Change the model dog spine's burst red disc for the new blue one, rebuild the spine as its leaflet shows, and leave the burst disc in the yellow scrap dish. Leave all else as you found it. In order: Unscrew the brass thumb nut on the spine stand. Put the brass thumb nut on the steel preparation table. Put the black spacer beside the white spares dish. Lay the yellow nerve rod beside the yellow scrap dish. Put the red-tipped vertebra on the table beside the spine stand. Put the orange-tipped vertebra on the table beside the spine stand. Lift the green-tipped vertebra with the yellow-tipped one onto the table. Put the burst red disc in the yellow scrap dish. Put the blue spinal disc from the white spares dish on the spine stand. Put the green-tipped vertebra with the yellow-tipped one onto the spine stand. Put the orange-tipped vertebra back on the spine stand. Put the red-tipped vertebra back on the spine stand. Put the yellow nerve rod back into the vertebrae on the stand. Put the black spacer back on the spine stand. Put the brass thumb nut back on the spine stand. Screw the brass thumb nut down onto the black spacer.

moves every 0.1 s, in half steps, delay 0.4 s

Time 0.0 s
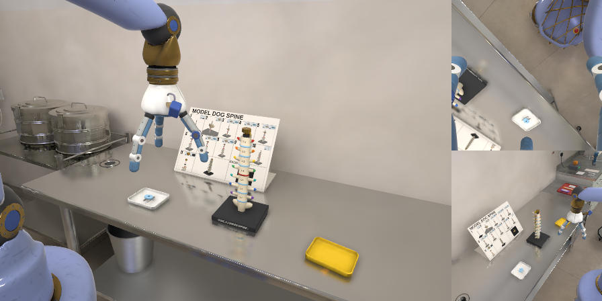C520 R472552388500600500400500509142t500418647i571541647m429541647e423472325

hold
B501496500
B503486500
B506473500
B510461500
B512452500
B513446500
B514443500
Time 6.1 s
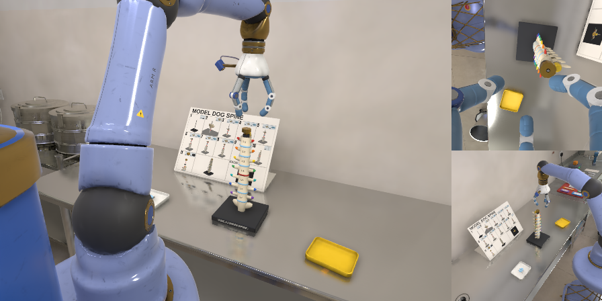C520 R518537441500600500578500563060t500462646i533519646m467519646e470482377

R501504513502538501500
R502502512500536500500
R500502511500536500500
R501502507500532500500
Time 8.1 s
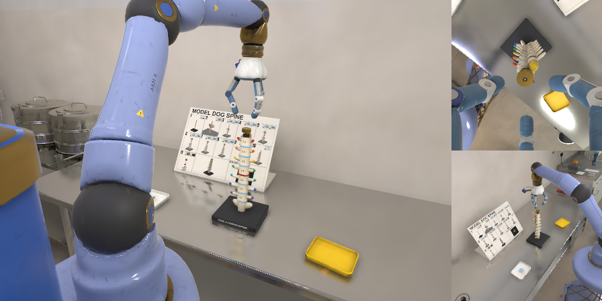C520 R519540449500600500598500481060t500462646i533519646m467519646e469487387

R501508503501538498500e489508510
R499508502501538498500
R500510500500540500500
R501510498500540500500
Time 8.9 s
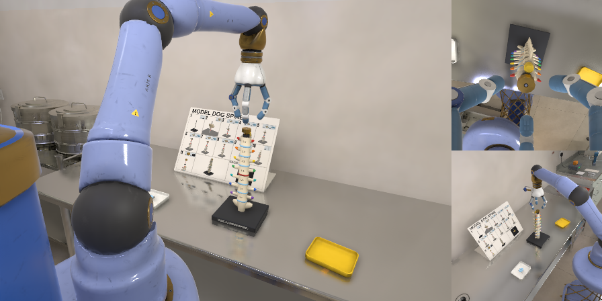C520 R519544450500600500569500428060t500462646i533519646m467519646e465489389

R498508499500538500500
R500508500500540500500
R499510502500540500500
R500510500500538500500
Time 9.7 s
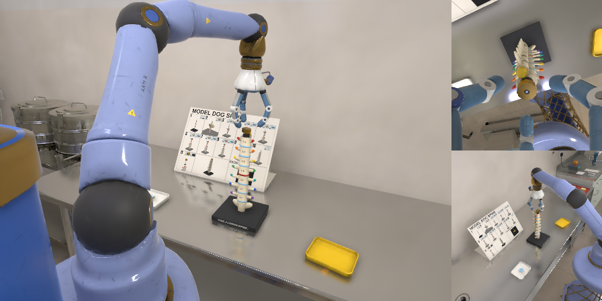C520 R519548450500600500523500403060t500462646i533519646m467519646e462491391

R500510500500538500500
R500510500500540500500e488512512
R500508500500540500500
R498506499500538500500
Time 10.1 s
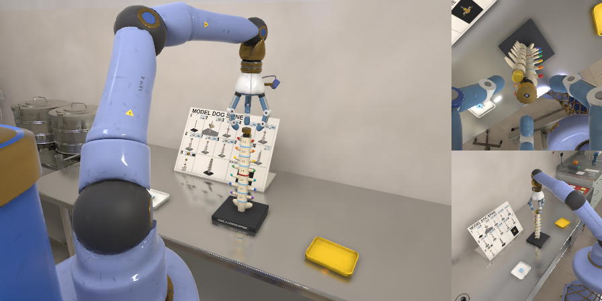C520 R519550450500600500494500400060t500462646i533519646m467519646e461492393

R501504498500534500500
R500502500500526500500
R500502500500518500500
hold
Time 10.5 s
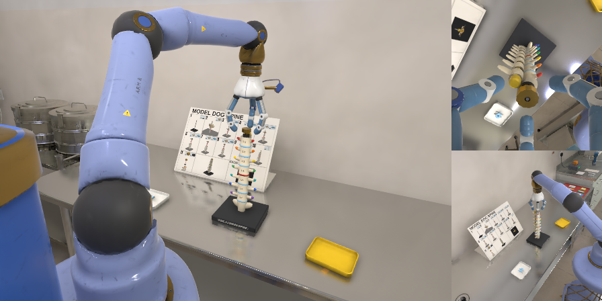C520 R519552450500600500463500407060t500462646i533519646m467519646e458494395

hold
R500500500500500500500
hold
Rt500503500i498499500m502499500
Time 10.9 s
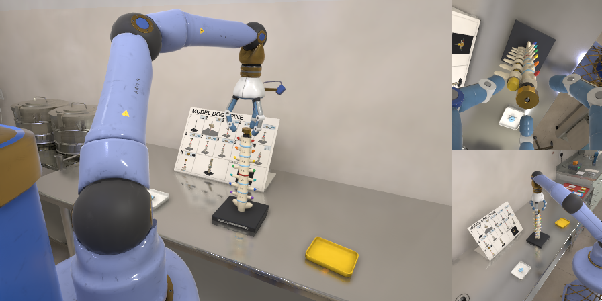C520 R519553450500600500450500413060t500462646i533519646m467519646e458495396

R501498498t500505500i496498500m504498500
R502498496i496498500m504498500
Rt500505500i496498500m504498500
Rt500505500i496498500m504498500
Rt500505500i496498500m504498500
Rt500505500i496498500m504498500
Rt500505500i496498500m504498500
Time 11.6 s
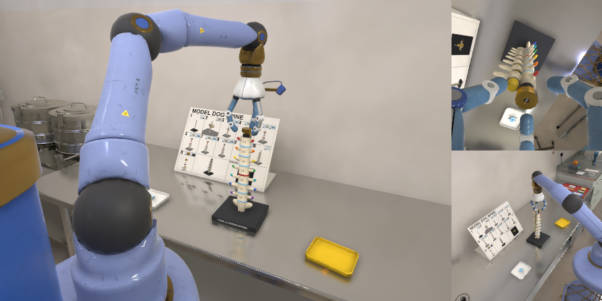C520 R519553449500600500450500413052t500467646i530517646m470517646e458495396

Rt500505500i496498500m504498500
Rt500505500i496498500m504498500
Rt500505500i496497500m504497500
Rt500505500i496497500m504497500
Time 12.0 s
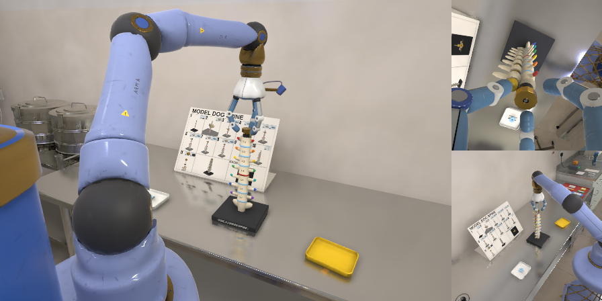C520 R519553449500600500450500413041t500473646i525515646m475515646e458495395

Rt500505500i496497500m504497500
Rt500499500i496498500m500500499
R501500498500490500500i496498500m499500500
R500500500500478500500i496498500
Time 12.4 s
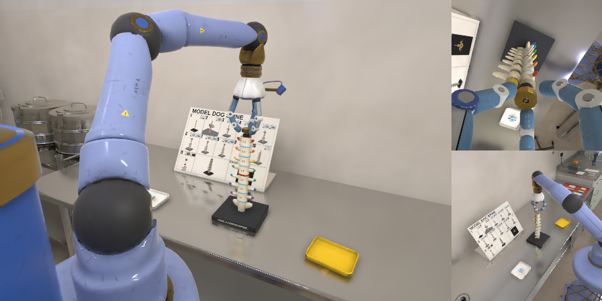C520 R519553449500600500450500413030t500479646i521512646m479512646e458495395

R500500500500462500500t500502500i499500500m501500500
R500500500500452500500t500509496i491494495m511494495
R500500500500446500500t500515493i484490490m518490491
R500500500500446500500t500516492i482489489m519490490
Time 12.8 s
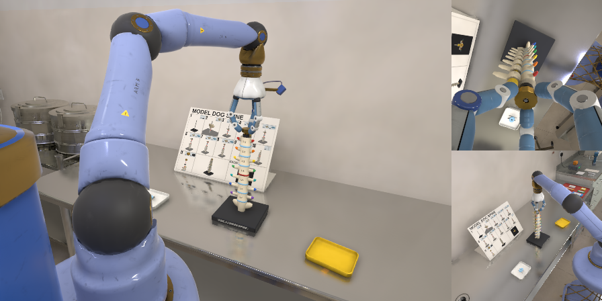C520 R519553449500600500452500412026t500479647i517510647m480512647e458495395

R500500500500446500500t500517492i482488488m521490489
R500498500500446500500t500519490i481485486m525490486
R500498500500446500500t500521489i480482484m528491484
R499498497500446500500i482480485m529493484
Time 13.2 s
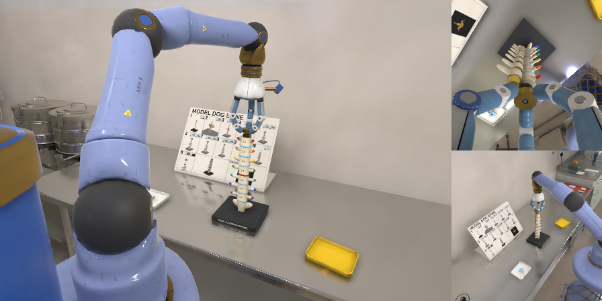C520 R519553449500600500482500402022t500481646i513509646m481510646e459493394

R499498497500444500500i484478485m531495484
R499498497500444500500m531496484e502494494
R499498497500444500500
R501498498500444500500
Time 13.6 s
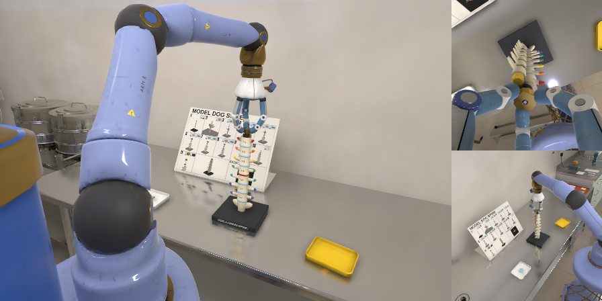C520 R519553450500600500521500402022t500482646i510513645m478505646e462491392

R503498499500446500500i478483484m524490486
R503498499500448500500
R503498497500456500500i476485484m522488487
R503500497500470500500
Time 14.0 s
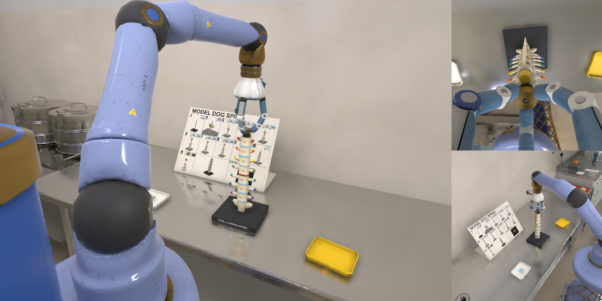C520 R518553450500600500561500421021t500482646i516508646m484511645e463490390

R503500497500484500500
hold
hold
R505498498498488499500
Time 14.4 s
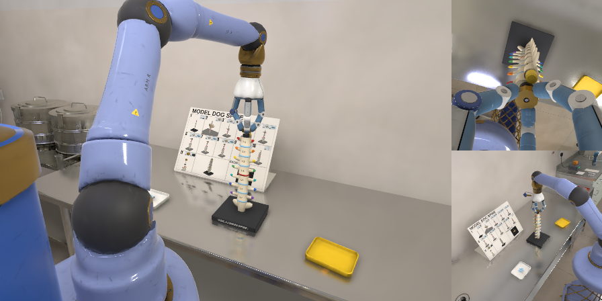C520 R518553449500600500583500444021t500482646i516507646m485511645e464489389

R505498498498472499500
R503500497501454498500i475485483m522488487
R503500497500436500500
R503498497500420500500
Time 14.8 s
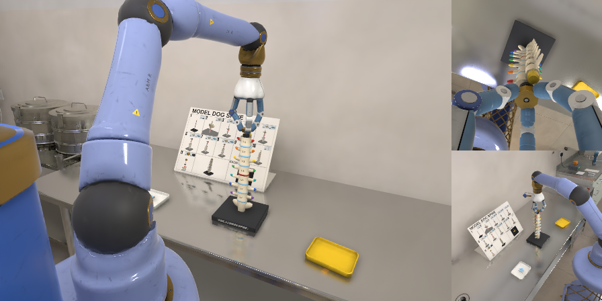C520 R518553449500600500587500450021t500482646i516508646m484511645e465488388

R503500497500410500500
R503498497500406500500
R505498498500406500500
R505500498500406500500
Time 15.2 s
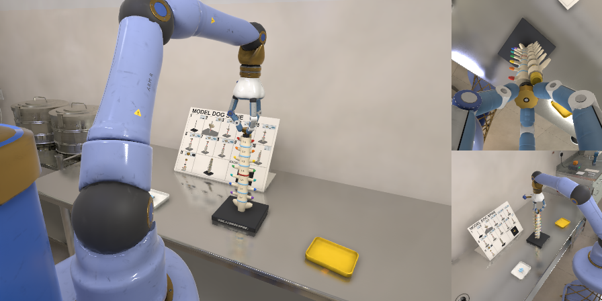C520 R518553449500600500598500480021t500481646i516508646m484510645e466487387

R505500498500404500500
R505500498500406500500e509498495
R505500498500406500500
R505500498501404498500
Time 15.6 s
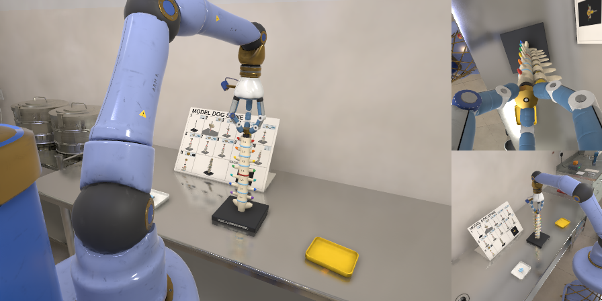C520 R518553448500600501585500552021t500481646i516508646m484510645e470486384

R505500498501404498500t501521489i475486484m520488487
R504498500500406500500
R504498500498408499500
R504500500500406500500
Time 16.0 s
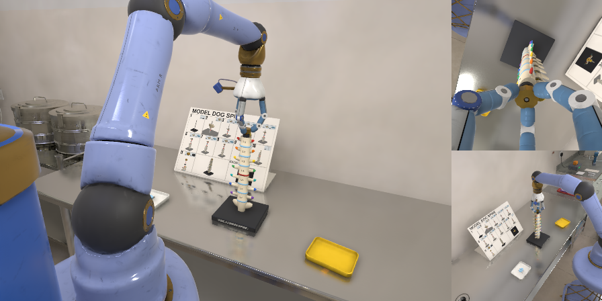C520 R518553448499600501541500591021t500482646i516508646m485510645e472485383

R504500500501406498500
R504498500501406498500t501521488m520487487
R504498500500406500500t501521489
R504500500500406500500t501520489
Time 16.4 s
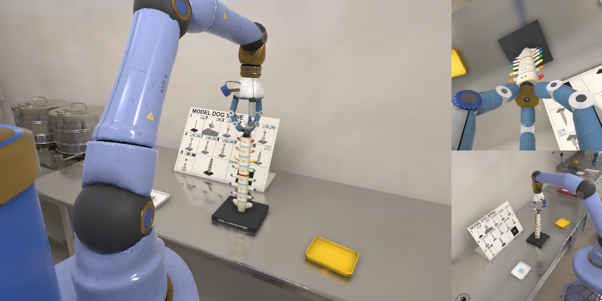C520 R519553448499600500474500597021t500482646i517508646m485510645e475484381

R504500500500406500500t501520489
R504498502501406498500t501520489
R504498502500406500500t501520489i474484482
R502498501500406500500t502520489i475484483
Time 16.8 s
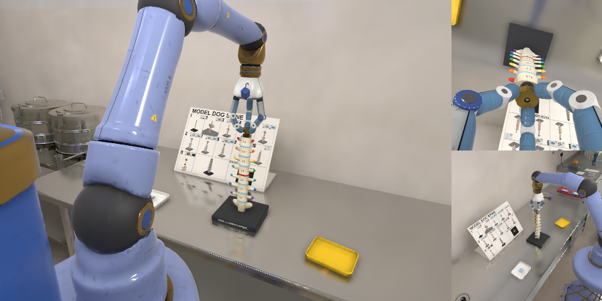C520 R520553448499600500419499558021t500482646i516509646m484511645e477484379

R502498501500406500500t502520489i474483482
R502498501502412501500t502520489e504500495
R503498499502424501500t502520489i474483481
R503498499501442498500t502520489i474483482
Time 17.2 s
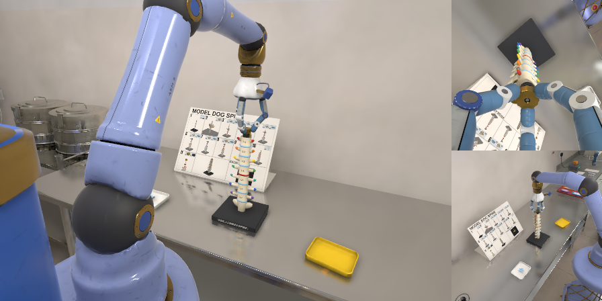C520 R520553449499600499401499486021t500483646i515510646m484511646e480484378

R503500499501460498500t502520489i474483481
R502500501500480500500t502520489m522488487
Rt502520489i475482482
R502500501500500500500t502520489i476482482
